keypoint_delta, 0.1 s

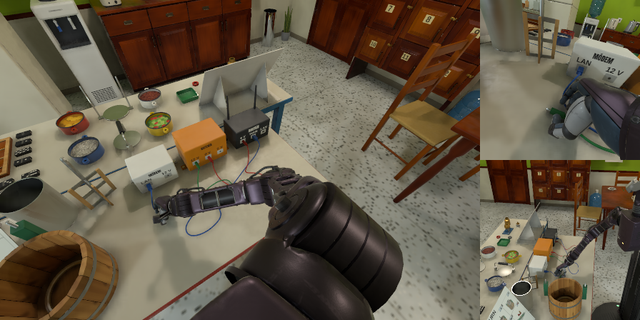R -282 677 295, -40 87 -27, -56 0 83, 12, tips 14 22 91, 14 57 92, 5 37 62, -8 34 56, -18 32 50. Base. Head -52 51. Camera 687, 0 78 63, 100 0 0

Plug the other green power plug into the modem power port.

R500509499503501496498501504t499500500i500500500m500500500r500500500l500500500 B500500500 E500500
